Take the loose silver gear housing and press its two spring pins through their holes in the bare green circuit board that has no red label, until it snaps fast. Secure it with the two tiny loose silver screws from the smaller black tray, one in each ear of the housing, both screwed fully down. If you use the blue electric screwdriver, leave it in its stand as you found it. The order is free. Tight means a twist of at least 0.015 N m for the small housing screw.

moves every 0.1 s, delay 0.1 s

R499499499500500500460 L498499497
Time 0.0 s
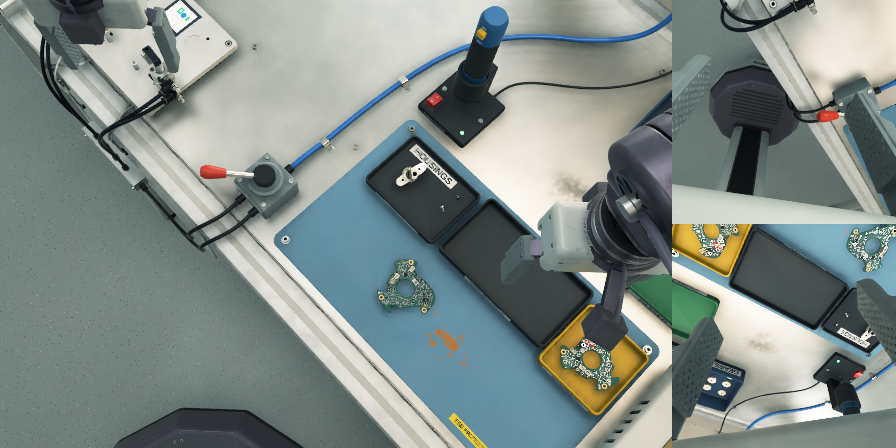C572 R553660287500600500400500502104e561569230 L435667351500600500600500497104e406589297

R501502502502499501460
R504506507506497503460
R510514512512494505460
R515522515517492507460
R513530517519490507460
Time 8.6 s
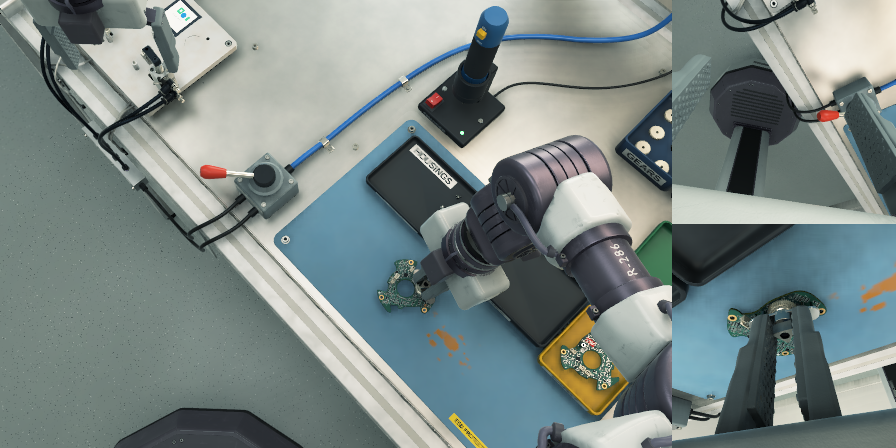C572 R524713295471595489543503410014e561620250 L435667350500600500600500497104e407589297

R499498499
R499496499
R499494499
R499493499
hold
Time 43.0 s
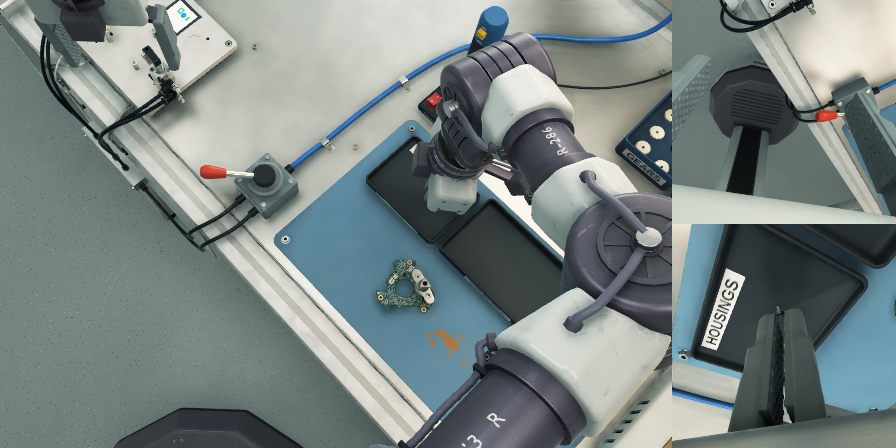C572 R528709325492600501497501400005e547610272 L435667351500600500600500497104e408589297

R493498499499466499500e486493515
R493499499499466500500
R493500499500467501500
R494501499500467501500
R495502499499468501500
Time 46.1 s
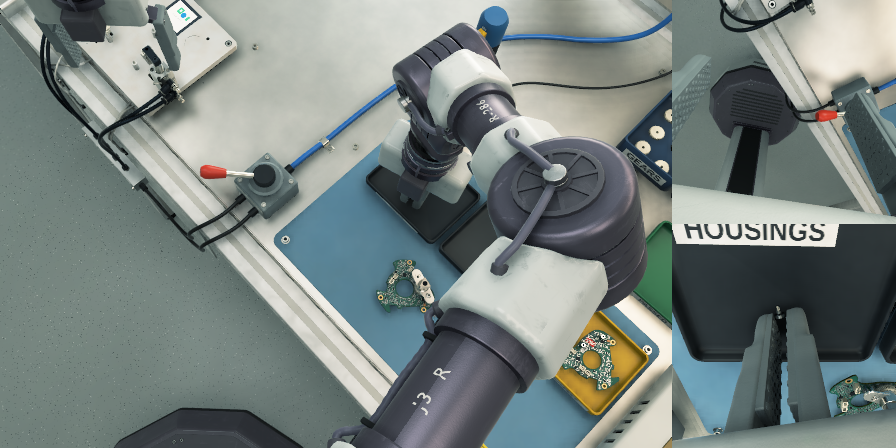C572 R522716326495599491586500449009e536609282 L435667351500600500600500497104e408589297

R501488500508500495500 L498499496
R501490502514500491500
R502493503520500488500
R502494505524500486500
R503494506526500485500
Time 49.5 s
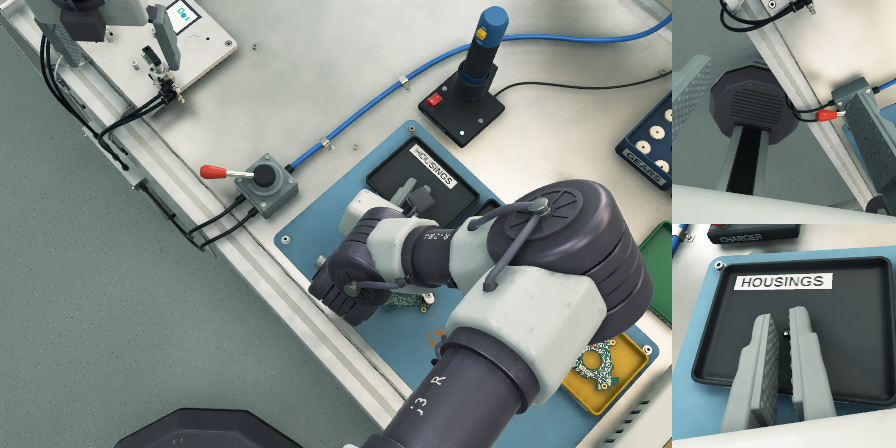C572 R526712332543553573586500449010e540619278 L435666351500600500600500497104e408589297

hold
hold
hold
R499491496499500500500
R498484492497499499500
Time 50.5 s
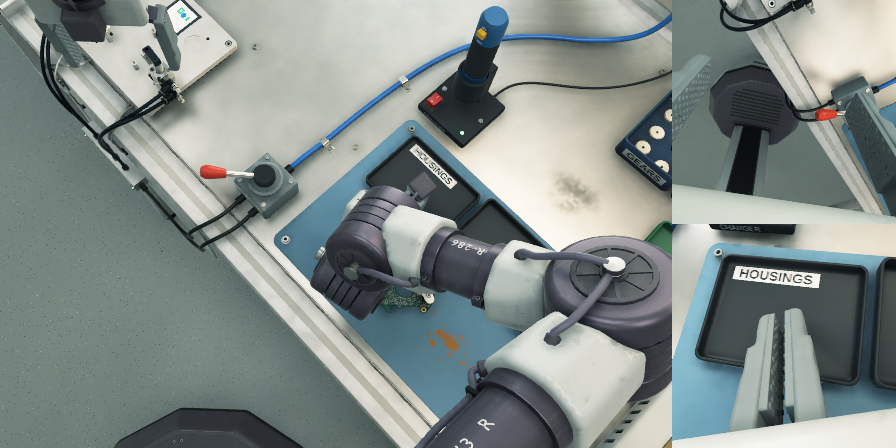C572 R525707327539566564590488457005e548623269 L435666351500600500600500497104e408589297

R497497480470489498500e495469512
R497498480470487500500e497466509
R497498480471486502500e499475504
R496499479472485504500e499478504
R496499479472484505500e496481507
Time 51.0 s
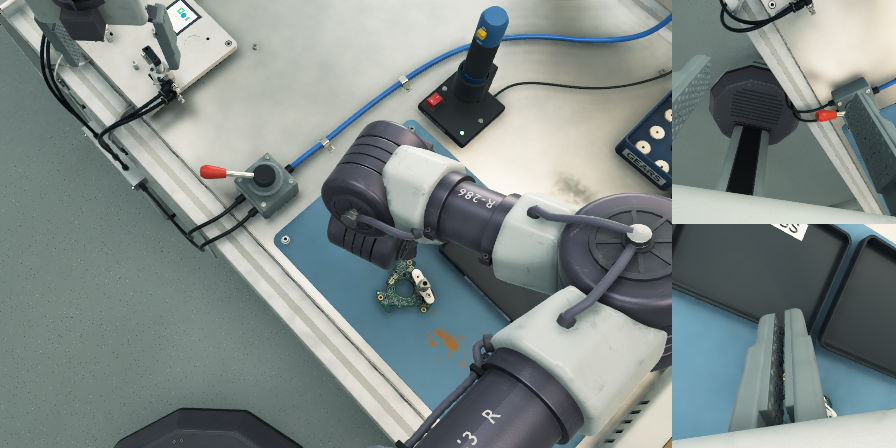C572 R525705317531590531595471489005e547610272 L435666351500600500600500497104e408589297

R496499480473483506500e494487507
R496500480474483508500e494493507
R496501479475483510500e493497508
R496501479477484511500e487493512
R497502481481487510500
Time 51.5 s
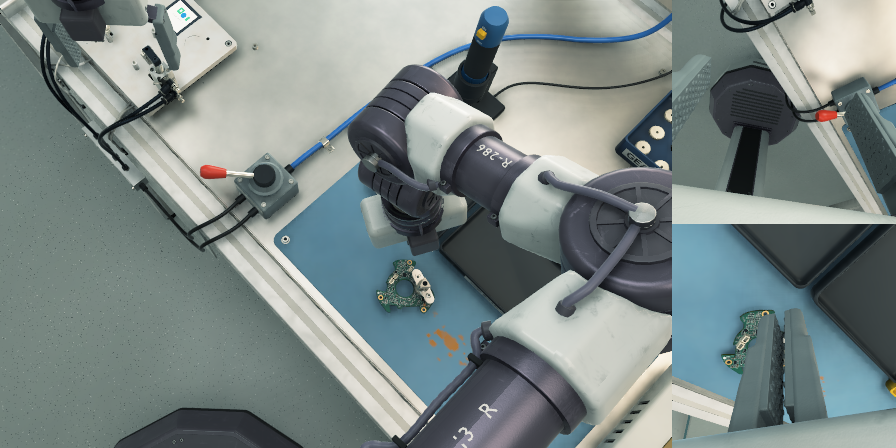C572 R524706306516598493595487529005e545604274 L435666351500600500600500497104e408589297

R497503484485490508500
R497509486491494505500
R498511490496497502500
R499508494499499501500
hold
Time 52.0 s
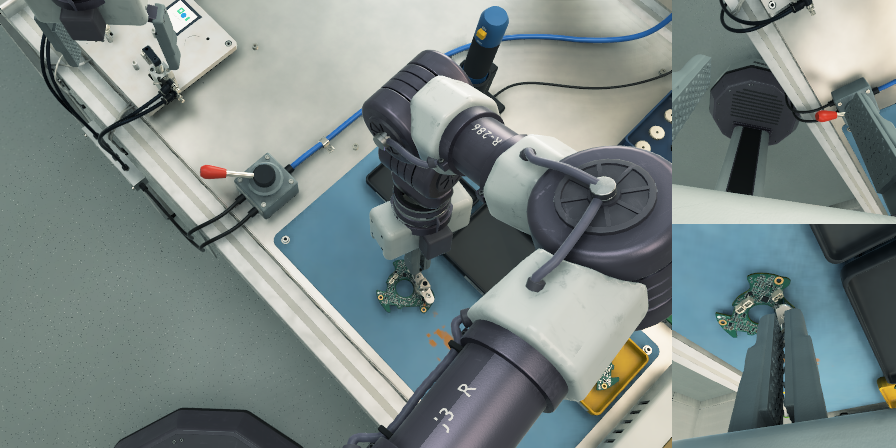C572 R523710299507596472589507544005e542605278 L435666351500600500600500497104e408589297

hold
hold
R499500499
R499502499
R499503499
R499504499
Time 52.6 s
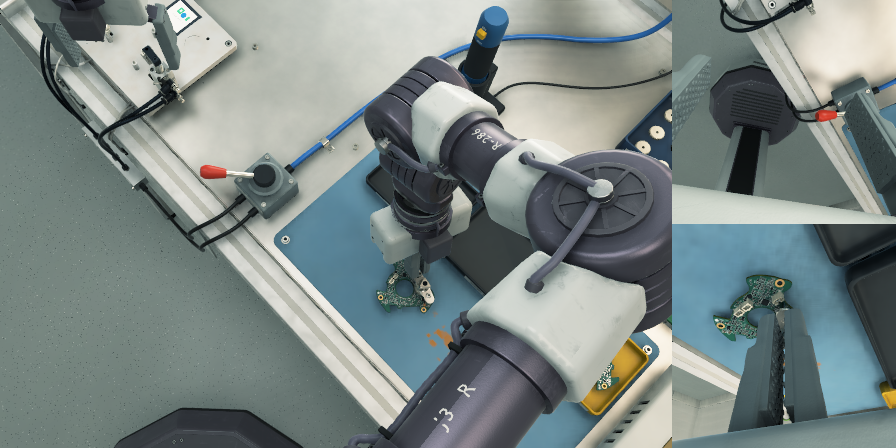C572 R523711299506596472589507544005e542606278 L435666351500600500600500497104e408589297

R498503499
R498502499
hold
R499501499
hold
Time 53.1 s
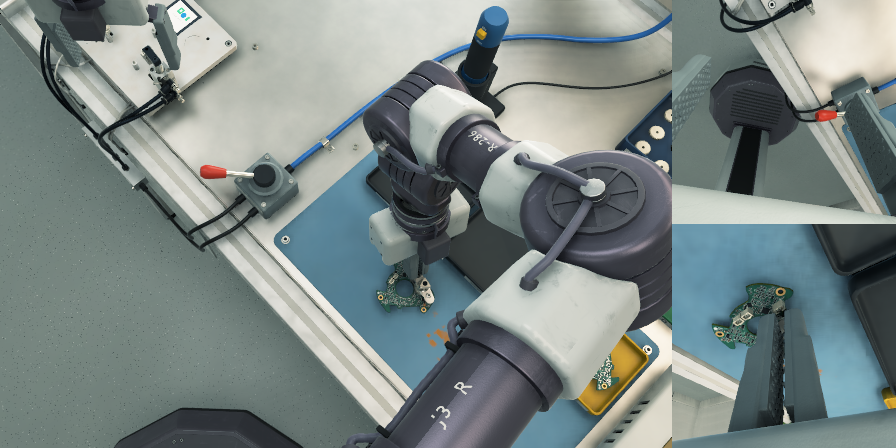C572 R522713299506596472589507544005e541607278 L435666351500600500600500497104e408589297

R499501499
hold
hold
hold
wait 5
R499499499500500500514
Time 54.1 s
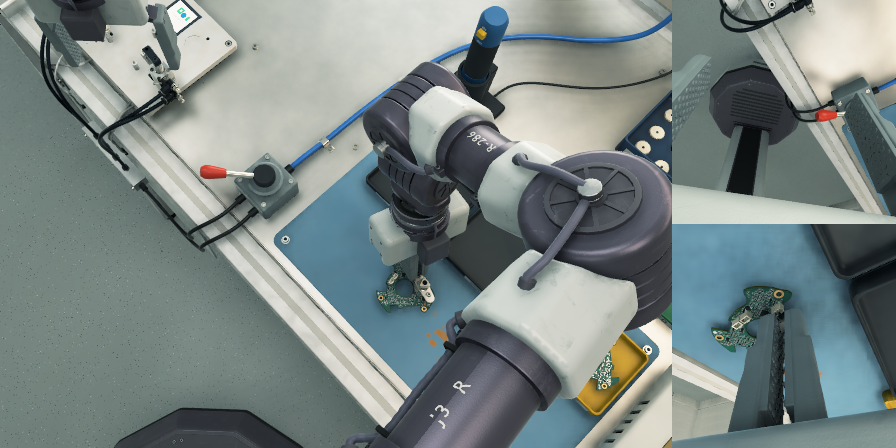C572 R522714299506596472589507544005e541607278 L435666351500600500600500497104e408589297

R499499499500500500504
R499498499
R499497499
R499494500
R498491501
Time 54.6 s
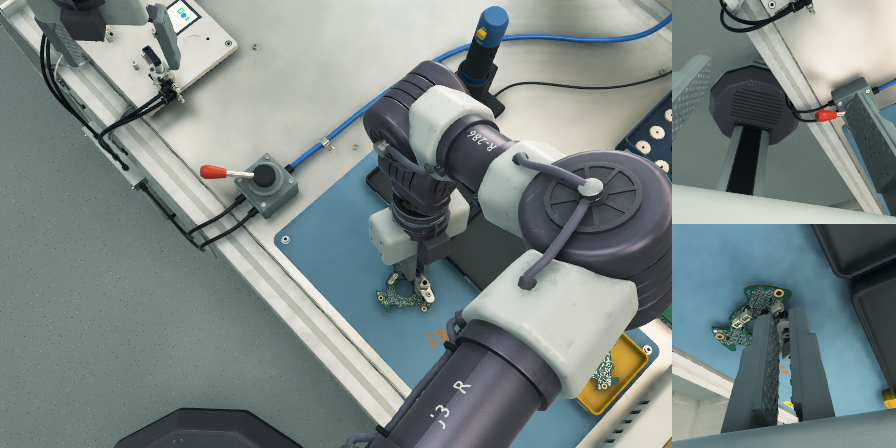C572 R522713299506596472589507544010e541607278 L435666351500600500600500497104e408589297

R498487503 L500500495
R500482505 L507502490500501500500e500499500
R502477510502500500540 L515504484501505499460e492495502
R505476516508502500540 L518505482502512497460e486493504
R508477522515504501540 L519506482503520496460
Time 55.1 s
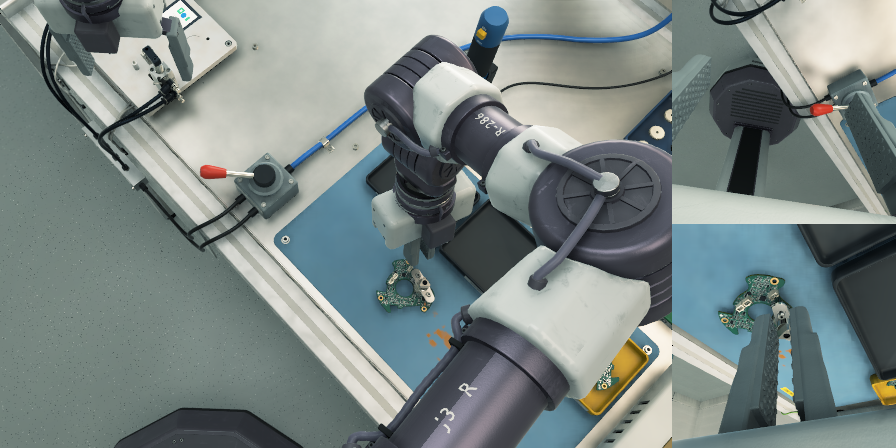C572 R523705303506596474589506544015e542603278 L440668348501600501600499492102e406587297

R511479527523506503537 L519507482504527495460
R513479532528506504500 L521508481505531494460
R514480533530507505500 L521507483506531494460
R513481535531507506500 L521507484507532494460
R512482535531507507500 L519507485508532495460
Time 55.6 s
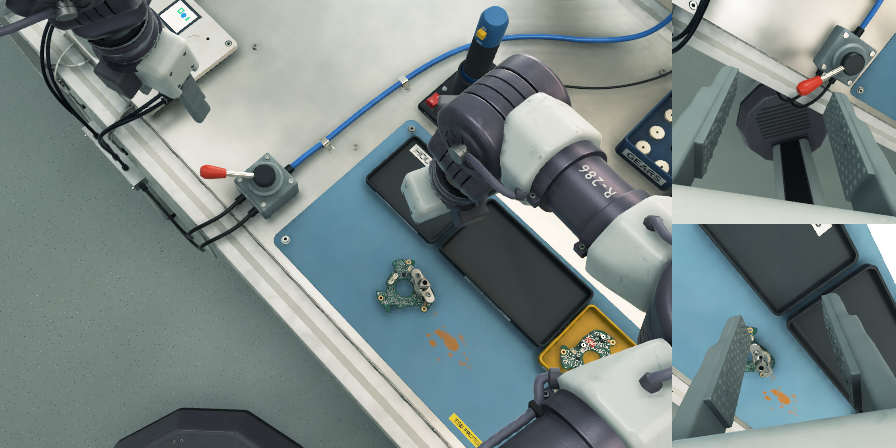C572 R529695319499599517594495535055e556598261 L451672339511599507584494445060e396586300

R512482534531507507500 L519507485509532495460e493498501
R513481535531507508500 L519507485509532496460
R513481534531506509500 L518506486510531496462
R513481534531505510500 L518507486511531497500
R513482533529505509500 L518507486512531497500
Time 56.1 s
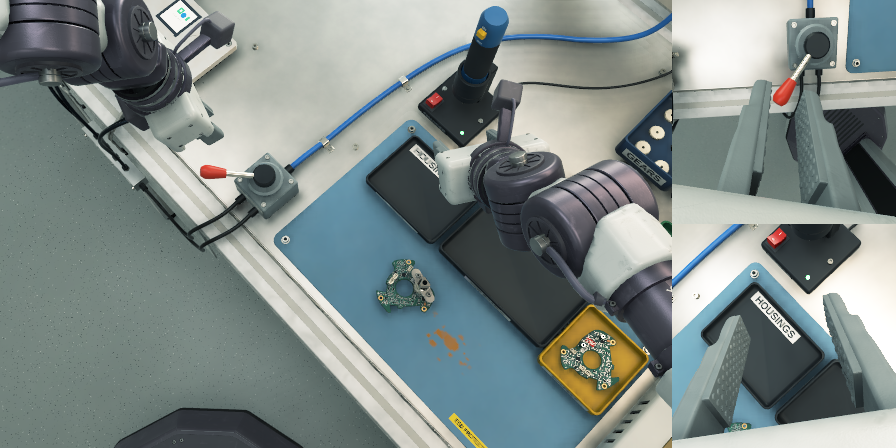C572 R536686337491575565598494520055e566605240 L462676332523596513540503408015e392585300

R512483531524503508500 L518507486512530497500
R509487527517502506500e497508509 L518507486513530498500
R505490523510501503500e496502514 L518506486514530499500
R501494519 L519506485515530499500
R500497510 L518506486516529499500e509500498
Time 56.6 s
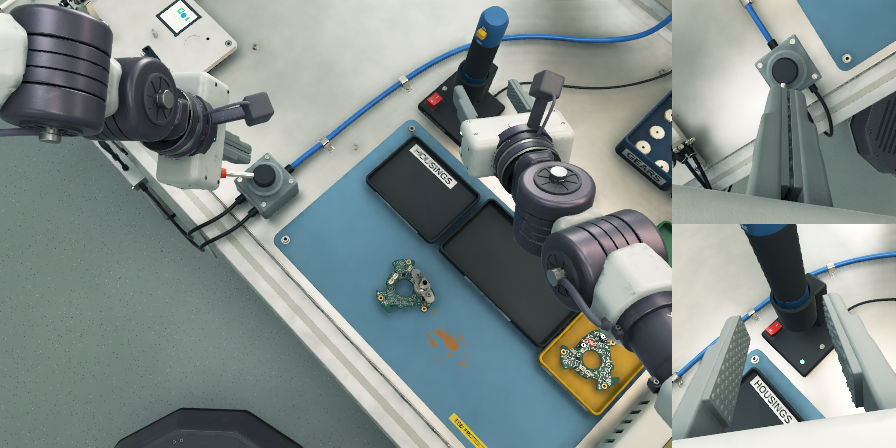C572 R541679352488551585599500514055e567610238 L472680326535592519487525404000e392586300

L517506486516528499500e510500498
L518506486517528500500e511502498
L518507485518528500500e513504498
L518507486519528501500e511508499
L518507486519527501500e509512500
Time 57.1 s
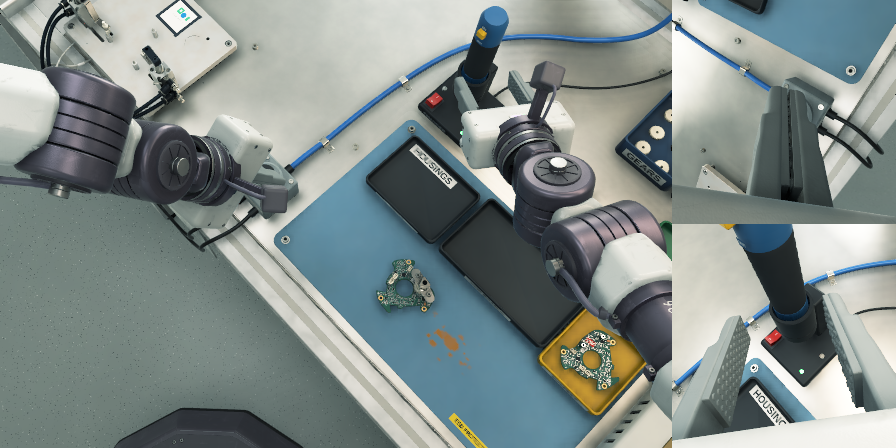C572 R541679354488550586599500514055e566610240 L482684319546585525444550434000e397586299

L518507486519526501500e506520502
L518506486520526502500e505522502
R499498499 L517507486521526502500e506524502
L518507486522525502500e507524501
L518508486523524503500e506527500
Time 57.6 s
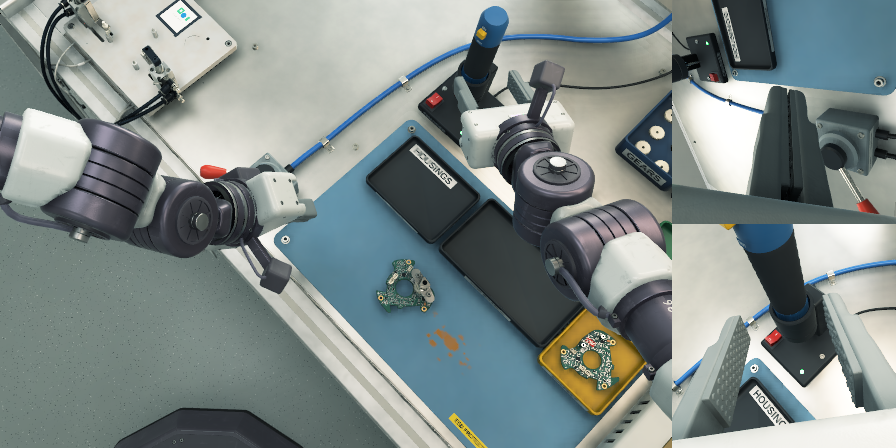C572 R541679354488550586599500514055e566610240 L492688313556577530422562488000e401594300

L518507485523524503500e504531501
L518507485524523503500e502535499
L518508485524522504500e504535498
L519508486525522504500e505534496
L519510485526522504500e506536494
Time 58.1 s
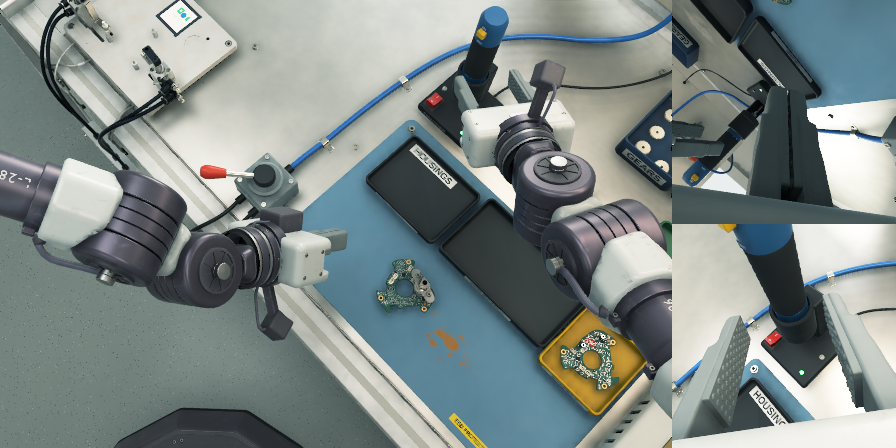C572 R541679354488550586599500514055e566610240 L502692305565567535425549544000e403609300

L519509486526520504500e506533493
L519511484526520505500e510533490
L520512484526518505500e512529489
L519515484523516504500e516526487
L518518485517512503500e513528486
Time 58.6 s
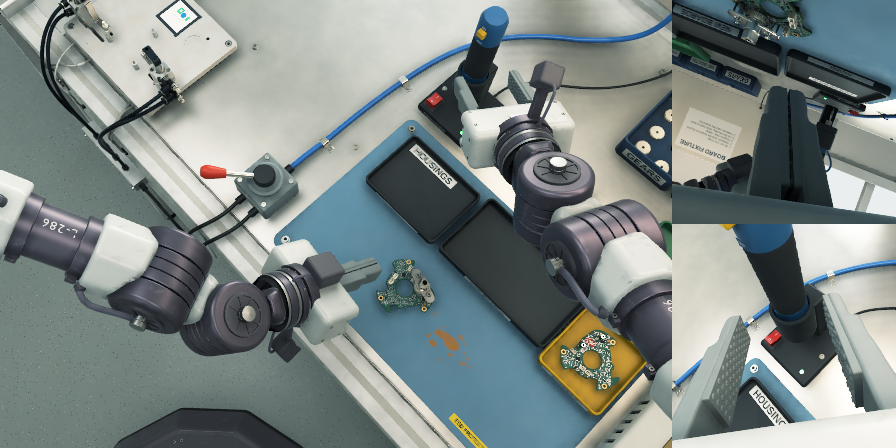C572 R541679354488550586599500514055e566610240 L513699298572557540445513582000e407625296

L515519488511507502500e510531485
L510520490506503501500e506532485
L505519494e502527487
L501511497
hold
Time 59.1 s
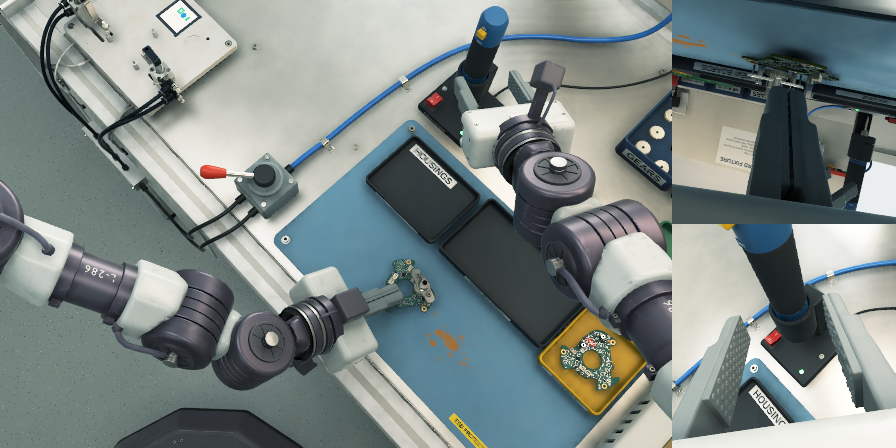C572 R541679354488550586599500514055e566610240 L519709294574553541452499588000e411640289

hold
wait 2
L498498499
L498498498
hold
hold
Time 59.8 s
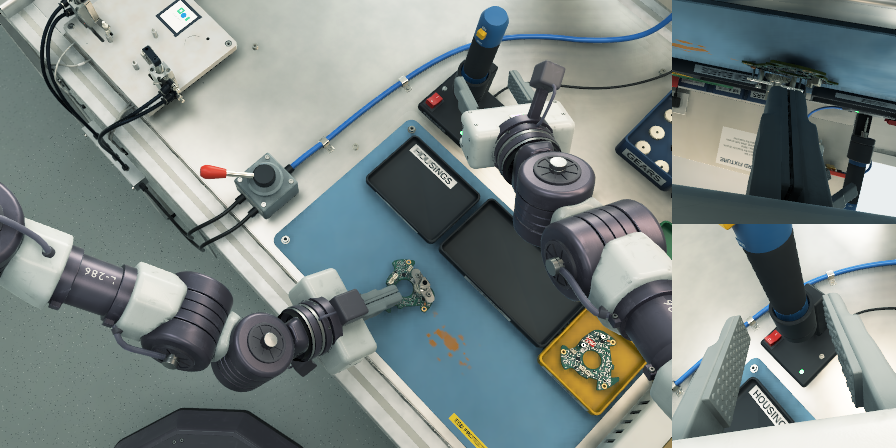C572 R541679354488550586599500514055e566610240 L519709293574553541452500588000e411641289

hold
L499501500
L500502501
L500503501
L499503500
L499503499
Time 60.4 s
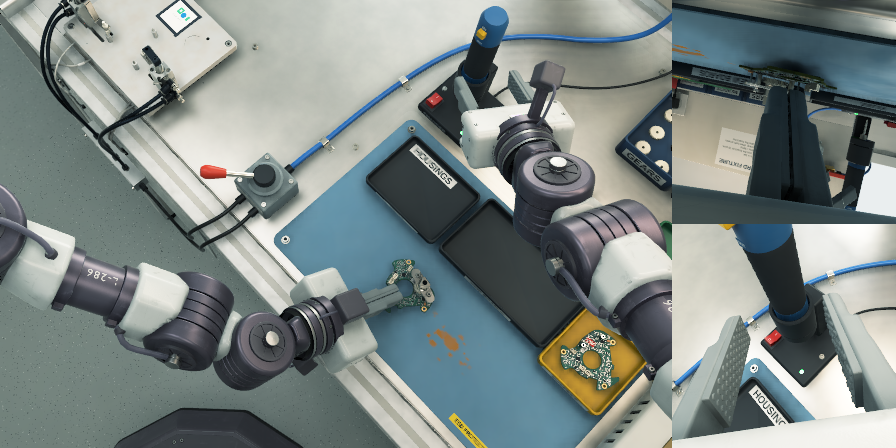C572 R541679354488550586599500514055e566610240 L519710294574553541452500588000e411641288

L499502499
L499502499
L499503499
L499503499
L499502499
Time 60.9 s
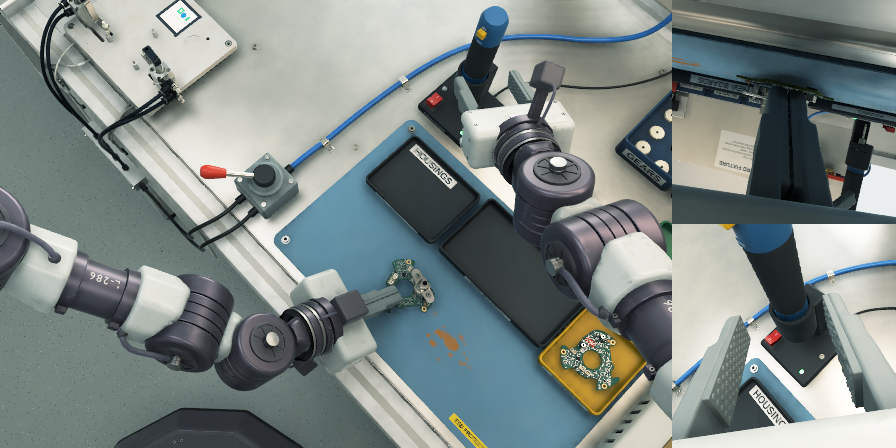C572 R541679354488550586599500514055e566610240 L519712294574553541452500588000e411642287

L499502499
hold
hold
R498499509500500500495
R496499519 L499503499
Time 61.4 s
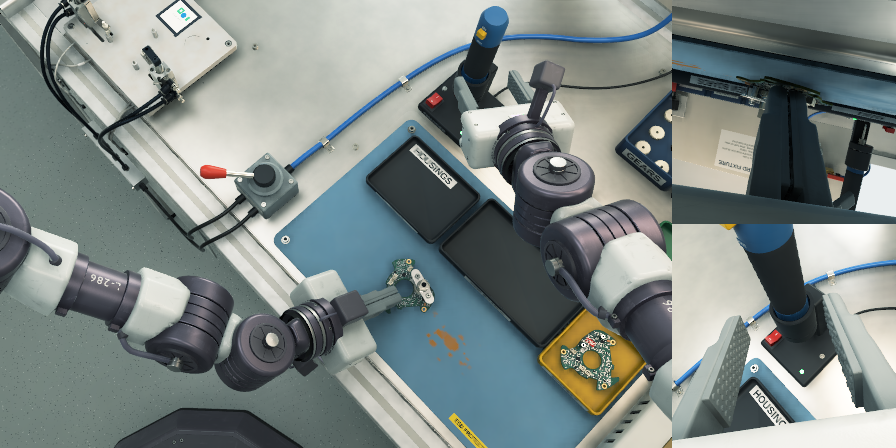C572 R541679354488550586599500514055e566610240 L519712294574553541452500588000e412643287

R495499525 L499504499
R496499525501500500500 L499505499
R497498524
R497499520
R498499512
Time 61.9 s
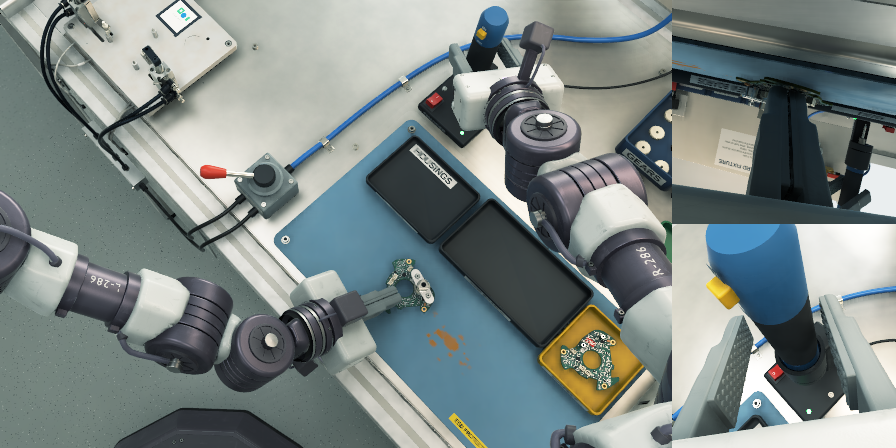C572 R539679366487550586599500515050e562611250 L519713294575552541452500588000e412643287

hold
hold
R500498498500500500460
R499499499500500500460
R499499500500500500460
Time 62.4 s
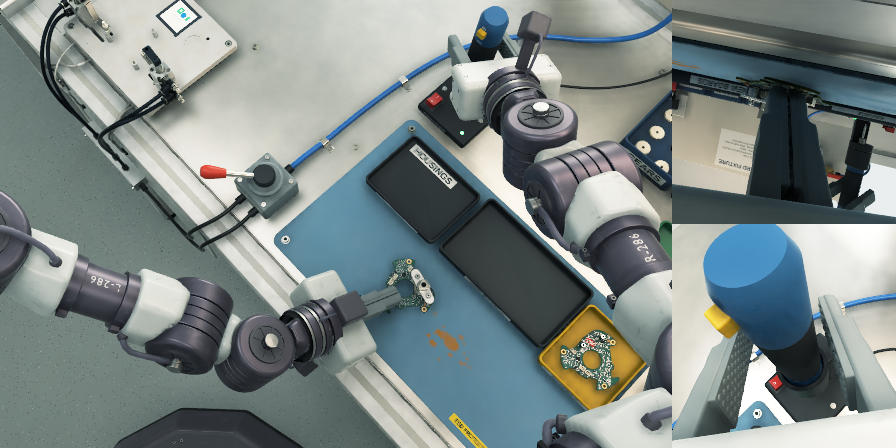C572 R539679368487550586599500515047e560612253 L519713294575552541452500588000e412643287

R499499500500500500460
R499499499500500500465
hold
hold
L499504499
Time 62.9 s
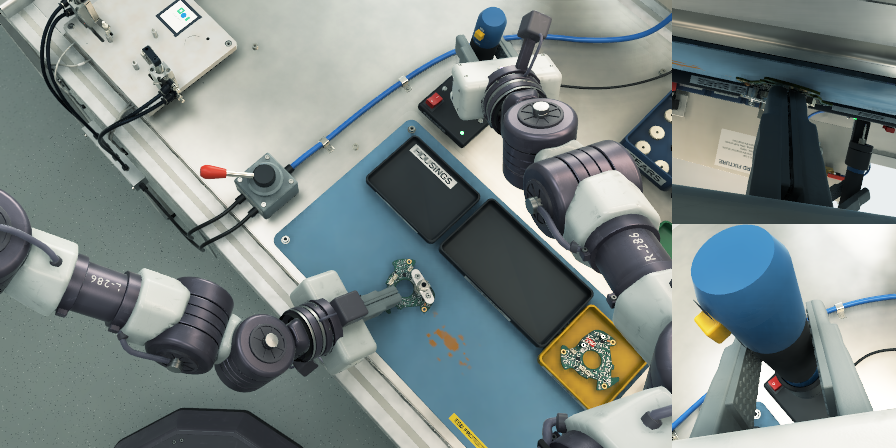C572 R539679369488550586599500514033e560612253 L519713294575552541452500588000e412643287

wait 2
R498487499
R498475499
R498464499
R499460498
R499457499
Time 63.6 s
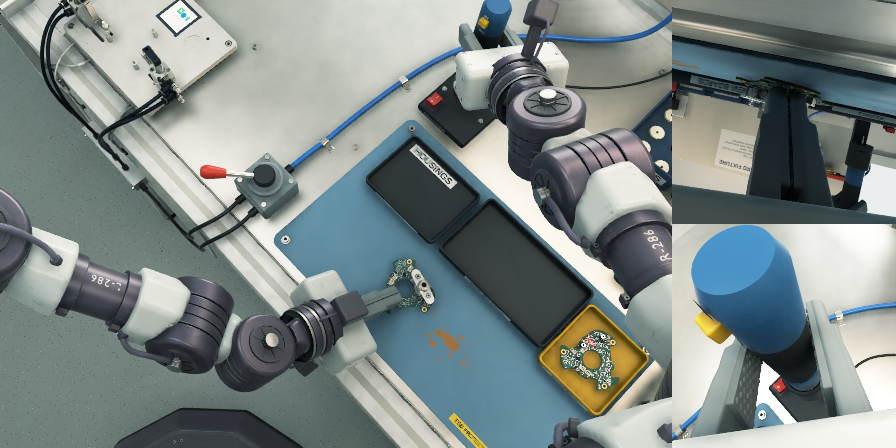C572 R539671368488550586599500514032e562608251 L519713294575553541452500588000e412643287

R499460498
R497473489
R495488476 L498505499
R492498462500498500500
R489500453501497500500
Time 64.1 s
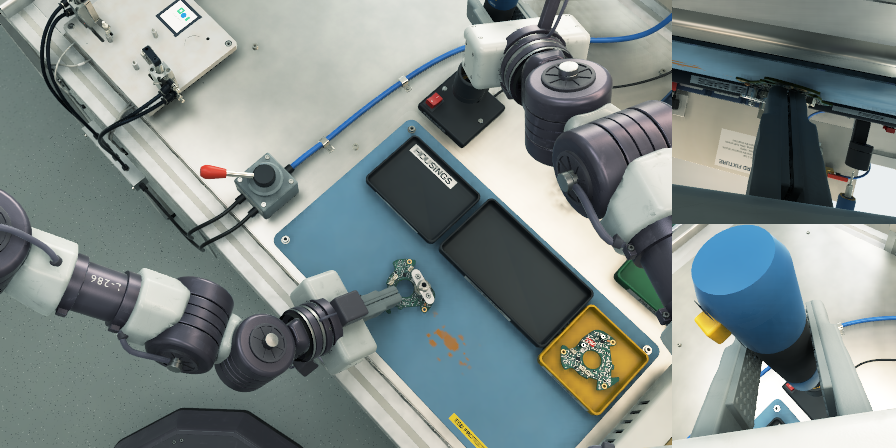C572 R538656364488550586599500514032e565603244 L519713294575552541452500588000e412643287

R487504447501495500500
R485507445501494500500
R485509444502493500500
R485509445502492500500
R486511444502492500500
